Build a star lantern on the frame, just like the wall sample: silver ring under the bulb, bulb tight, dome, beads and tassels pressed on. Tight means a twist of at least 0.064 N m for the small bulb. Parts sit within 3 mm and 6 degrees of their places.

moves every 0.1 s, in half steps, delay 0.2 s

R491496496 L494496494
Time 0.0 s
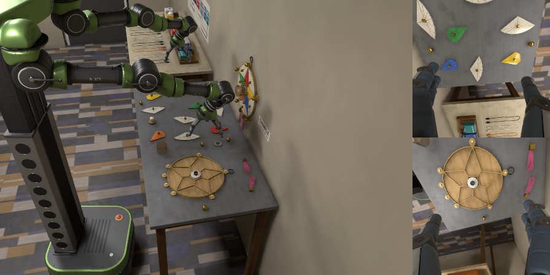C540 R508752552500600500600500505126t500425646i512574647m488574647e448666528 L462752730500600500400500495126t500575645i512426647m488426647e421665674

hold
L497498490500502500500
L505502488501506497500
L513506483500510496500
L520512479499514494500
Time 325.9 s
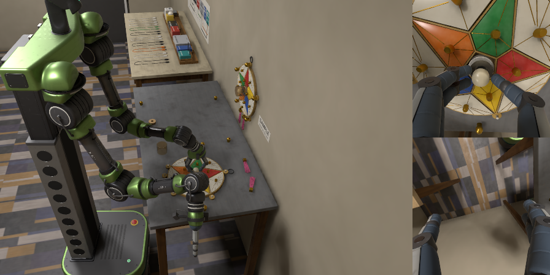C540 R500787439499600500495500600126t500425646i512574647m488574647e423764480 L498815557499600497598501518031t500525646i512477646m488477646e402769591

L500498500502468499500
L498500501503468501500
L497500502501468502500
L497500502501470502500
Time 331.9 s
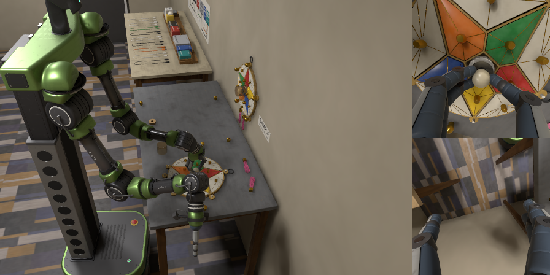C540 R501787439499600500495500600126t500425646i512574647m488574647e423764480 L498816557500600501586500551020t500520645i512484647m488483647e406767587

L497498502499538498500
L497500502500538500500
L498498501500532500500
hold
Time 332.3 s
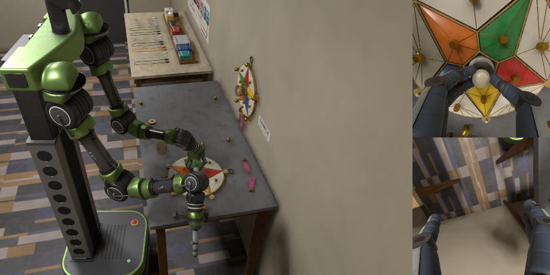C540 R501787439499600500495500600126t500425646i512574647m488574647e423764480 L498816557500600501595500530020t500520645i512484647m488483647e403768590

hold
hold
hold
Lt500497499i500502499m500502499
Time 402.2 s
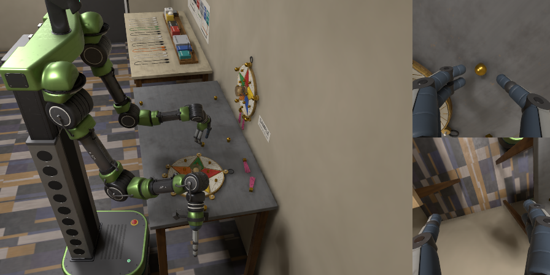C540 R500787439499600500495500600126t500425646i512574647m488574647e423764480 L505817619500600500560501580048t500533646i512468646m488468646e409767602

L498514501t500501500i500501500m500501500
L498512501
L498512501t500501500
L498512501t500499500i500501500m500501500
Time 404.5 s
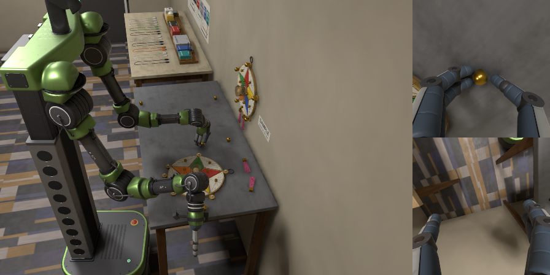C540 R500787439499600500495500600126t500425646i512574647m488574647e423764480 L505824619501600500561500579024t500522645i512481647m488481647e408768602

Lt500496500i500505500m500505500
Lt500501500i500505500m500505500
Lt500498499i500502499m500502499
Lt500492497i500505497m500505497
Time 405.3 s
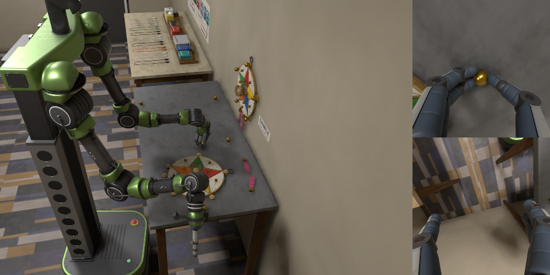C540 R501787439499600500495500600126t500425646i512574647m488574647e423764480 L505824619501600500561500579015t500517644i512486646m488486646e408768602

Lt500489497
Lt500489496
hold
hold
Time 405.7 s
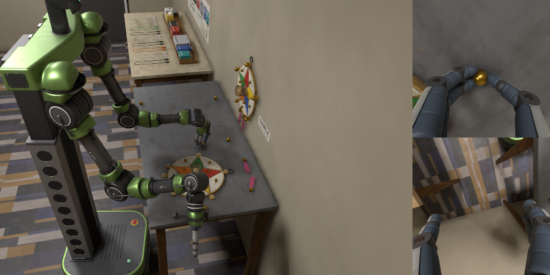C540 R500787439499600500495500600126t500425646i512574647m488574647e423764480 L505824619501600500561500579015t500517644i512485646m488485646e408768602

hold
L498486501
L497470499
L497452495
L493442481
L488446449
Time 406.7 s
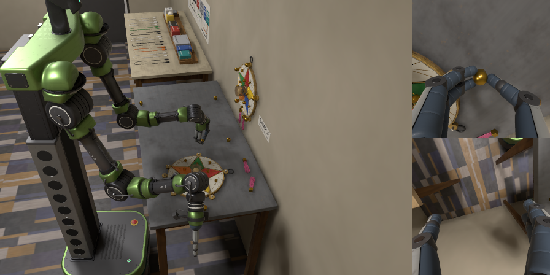C540 R500787439499600500495500600126t500425646i512574647m488574647e423764480 L503813610501600500561499579015t500517644i512485646m488485647e406768599

L486520453
L490526476
L494526490
L496518498
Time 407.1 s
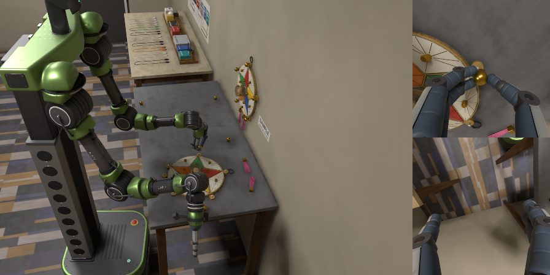C540 R501787439499600500495500600126t500425646i512574647m488574647e423764480 L501816597500600500560500580015t500517644i512485646m488485647e405768597

hold
hold
hold
hold
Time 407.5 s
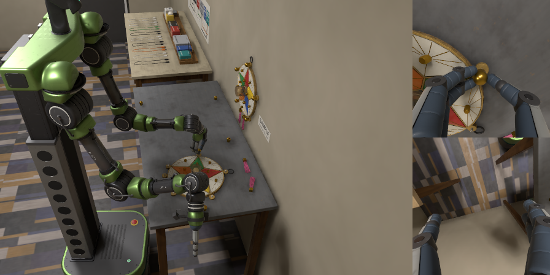C540 R500787439499600500495500600126t500425646i512574647m488574647e423764480 L500818597500600500560500580015t500517644i512485646m488485647e405768597

L499500503
L500504504
hold
L502506503
hold
L498504501
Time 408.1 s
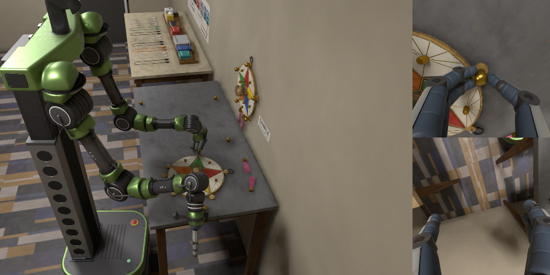C540 R500787439499600500495500600126t500425646i512574647m488574647e423764480 L501819598500600500560500580015t500517644i512485646m488485647e405768597

hold
Li500510496m500511495
L498500501
hold
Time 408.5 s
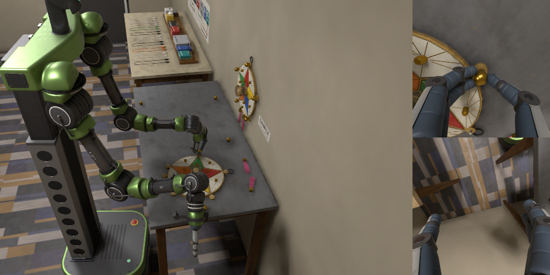C540 R500787439499600500495500600126t500425646i512574647m488574647e423764480 L501819598500600500560500580015t500517644i512485646m488486646e405768597

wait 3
L497500499
hold
L497502499
L497502499
L498504501
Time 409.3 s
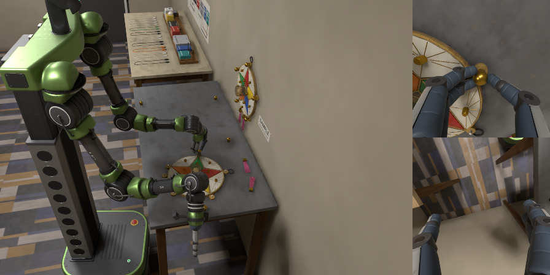C540 R500787439499600500495500600126t500425646i512574647m488574647e423764480 L501820597500600500560500580015t500517644i512485646m488486646e405768597

hold
L498502501
L498502501
L498504501
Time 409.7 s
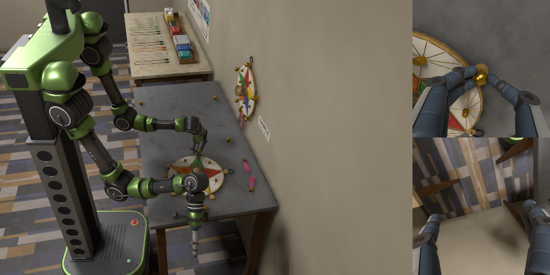C540 R500787439499600500495500600126t500425646i512574647m488574647e423764480 L501820597500600500560500580015t500517644i512485646m488486646e405768597

hold
L498502501
L499502503
L498502501
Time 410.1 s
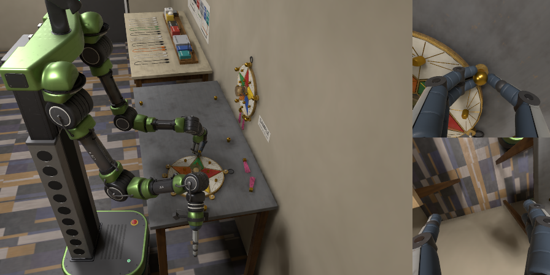C540 R500787439499600500495500600126t500425646i512574647m488574647e423764480 L501821597500600500560500580015t500517644i512485646m488486646e405768597

L498502501
L498504501
hold
hold
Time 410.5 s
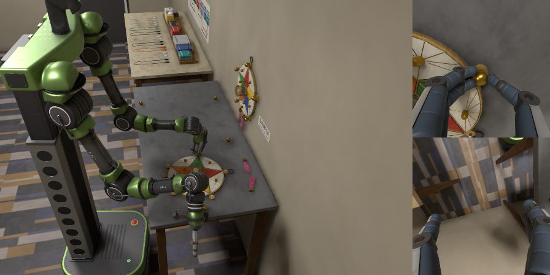C540 R500787439500600500495500600126t500425646i512574647m488574647e423764480 L501821597500600500560500580014t500517644i512486646m488486646e405768597

L498498501
hold
hold
hold
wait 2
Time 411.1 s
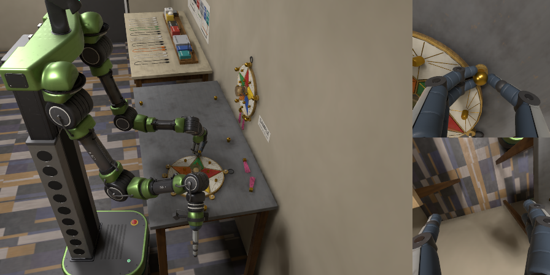C540 R501787439499600500495500600126t500425646i512574647m488574647e423764480 L501821597500600500560500580014t500517644i512486646m488486646e405768597

L498502501
L499506503
L498508501
L498510501
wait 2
L499506503
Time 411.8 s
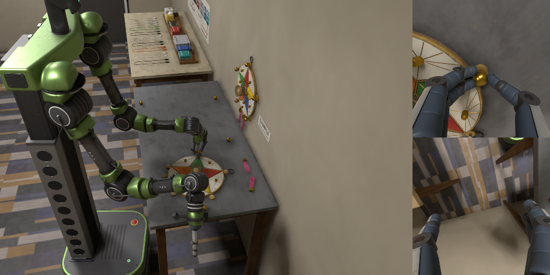C540 R500787439500600500495500600126t500425646i512574647m488574647e423764480 L501822597500600500560500580014t500517644i512486646m488486646e405768597

hold
hold
hold
L498508501
hold
L498506501
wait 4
L498504504
hold
L498502504
L497500502
hold
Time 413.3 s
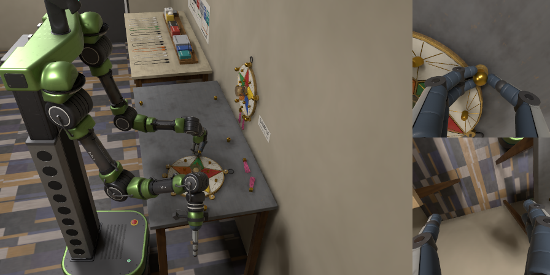C540 R500787439500600500495500600126t500425646i512574647m488574647e423764480 L501822597500600500561500580014t500517644i512485646m488486645e405768597

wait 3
L498498501
Lm500510497
hold
L497496502t500491497i500508497m500508497
hold
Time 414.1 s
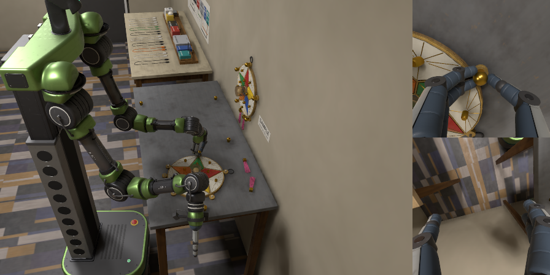C540 R501787439499600500495500600126t500425646i512574647m488574647e423764480 L501822597500600500560500580015t500517644i512485646m488486646e405768597

hold
L499496503t500490496i500509497m500510497
L499494503t500489496i500510497
hold
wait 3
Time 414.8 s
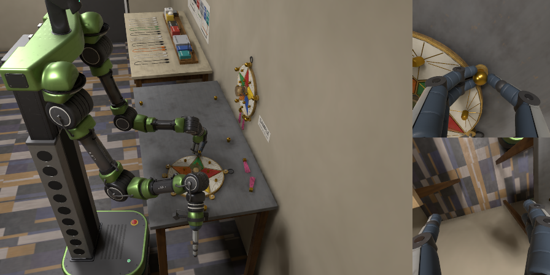C540 R501787439499600500495500600126t500425646i512574647m488574647e423764480 L501821597499600500560501580016t500517645i512485647m488485647e405768597

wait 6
Lt500494498i500506498m500506498
Lt500499500i500501500m500501500
Lt500501500i500499500m500499500
L498494501t500503500i500497500m500497500
L498488501t500504500i500496500m500497500
L498478501t500500499i500501499m500501499
L500468500t500507500i500493500m500492500
L500464500t500510501i500489500m500488500
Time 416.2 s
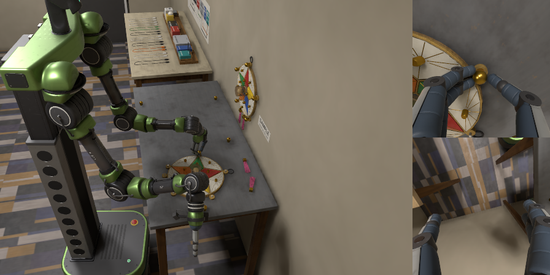C540 R500787439499600500495500600126t500425646i512574647m488574647e423764480 L501820598500600500560500580022t500521645i512481647m488482647e405768597

L499472498t500510501
hold
hold
hold
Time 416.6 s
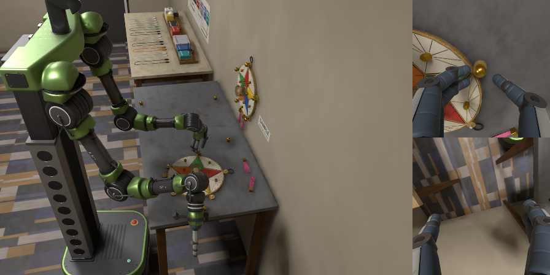C540 R501787439499600500495500600126t500425646i512574647m488574647e423764480 L501815597500600500560500580040t500529645i512472647m488472647e405768597

Lt500501500i500499500
L499498503t500503500i500497500m500497500
L503492505
L510486513
L523484523499502498500
L539488535t500501500i500499500
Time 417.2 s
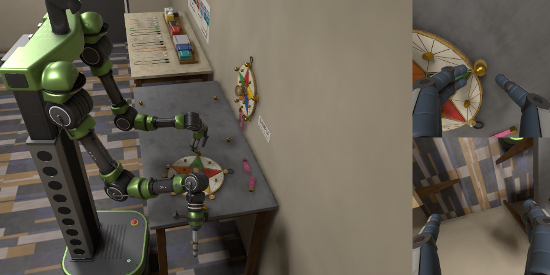C540 R500787439499600500495500600126t500425646i512574647m488574647e423764480 L502814598500600500560500580048t500533645i512468647m488468647e406768597

L562494549500504500500
L578496561500504500500
L587496569500506500500
L588494573
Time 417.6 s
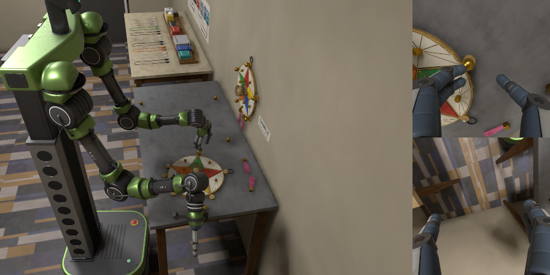C540 R500787439500600500495500600126t500425646i512574647m488574647e423764480 L509813604500600500562501579049t500533645i512468647m488467647e415765598

L586494575501506497500
L585494573501506497500
L582498572501506497500
L579500570
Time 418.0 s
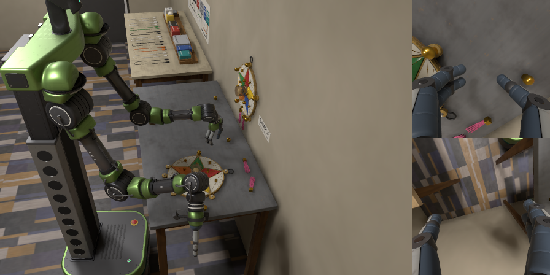C540 R501787439499600500495500600126t500425646i512574647m488574647e423764480 L525812616499600499564501577049t500534645i512468647m488467647e429759602

L568504560501504497500
L556506548
L539512535
L528518523502502499500
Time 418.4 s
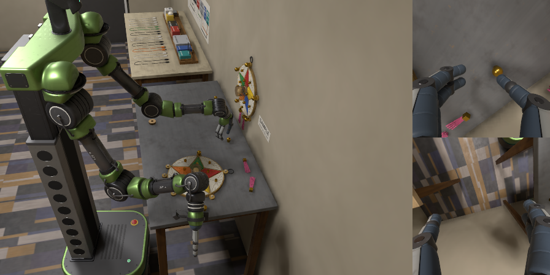C540 R501787439499600500495500600126t500425646i512574647m488574647e423764480 L538813628500600500566501575049t500534645i512468647m488467647e442749607

L513522513
L504520507
L497514502499500498500
hold
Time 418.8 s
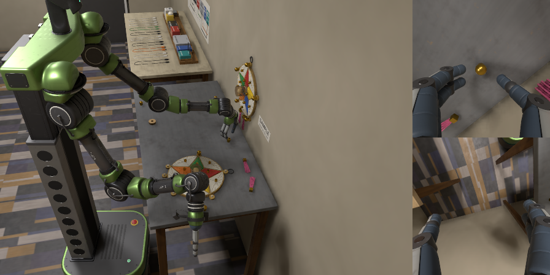C540 R500787439500600500495500600126t500425646i512574647m488574647e423764480 L543817632500600500567500574049t500534645i512468647m488467647e447744608

hold
hold
Li500501500m500501500
L499504498t500496499i500503499m500504499
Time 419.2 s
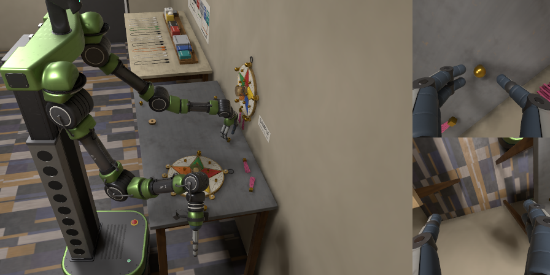C540 R500787439499600500495500600126t500425646i512574647m488574647e423764480 L543818632500600500567500574049t500534645i512468647m488467647e447745609

L501508497t500499500i500501500m500501500
L501512497t500496499i500503499m500503499
L501512497t500499500i500501500m500501500
L498514497t500494499i500505499m500505499
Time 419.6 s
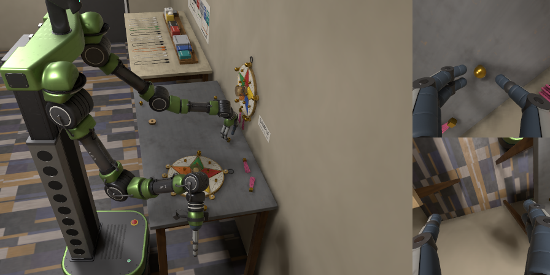C540 R500787439499600500495500600126t500425646i512574647m488574647e423764480 L544819631500600500567500574046t500532645i512469646m488469646e447744609

L496514498t500499500i500501500m500501500
L497512499t500500501
L497510499i500499501m500499501
L498510501501500502500
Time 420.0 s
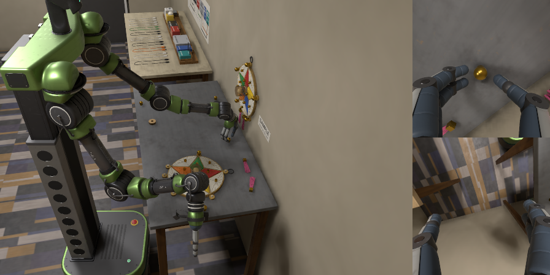C540 R501787439499600500495500600126t500425646i512574647m488574647e423764480 L544822631500600500567500574040t500529645i512472646m488472646e448743608

L498510501
L500506500
L498504501
hold
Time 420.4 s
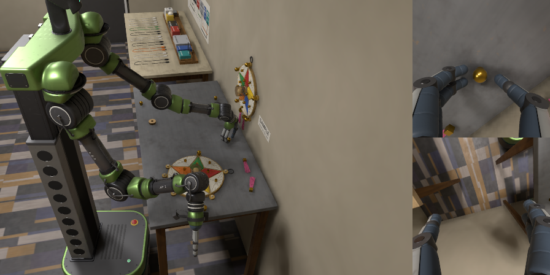C540 R501787439499600500495500600126t500425646i512574647m488574647e423764480 L544824631499600500567500574042t500530646i512471647m488471647e450741609

hold
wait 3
L495498499t500498500i500501500m500502500
L493496500t500494499i500504499m500505499
Lt500495500i500505500m500505500
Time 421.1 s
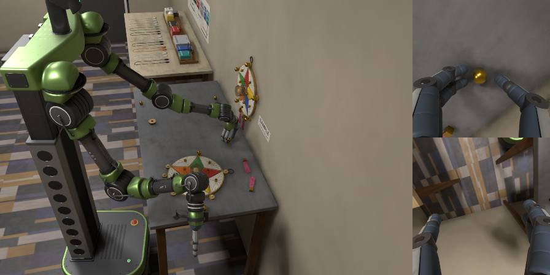C540 R500787439499600500495500600126t500425646i512574647m488574647e423764480 L544824631500600500567500574042t500530646i512471647m488471647e451740609

Lt500495500i500505500m500505500
Lt500496500i500504500m500504500
Lt500495500i500505500m500505500
Lt500495500i500505500m500505500
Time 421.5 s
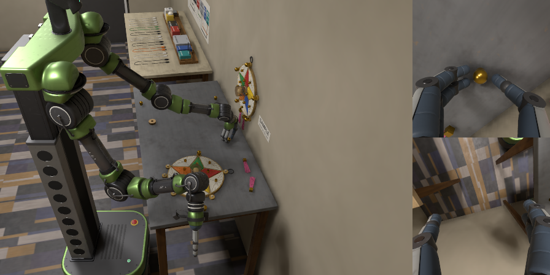C540 R500787439499600500495500600126t500425646i512574647m488574647e423764480 L544824631500600500567500574032t500524645i512475647m488476647e450741608

Lt500496500m500505500
Lt500495500i500505500m500505500
Lt500495500i500505500m500505500
Li500505500m500505500
